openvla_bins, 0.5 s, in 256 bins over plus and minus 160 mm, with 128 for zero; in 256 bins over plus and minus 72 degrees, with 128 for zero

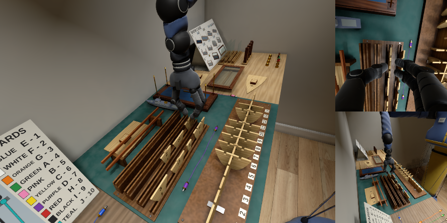R 86 0 647, 21 82 54, 83 15 -54, 16, tips 0 -20 176, 15 19 178, -15 19 178. Base. Camera 509, -12 -79 -59

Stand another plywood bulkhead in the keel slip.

129 135 133 128 128 128 28 128 128 128 128 128 128 128 128 128 128 128 128
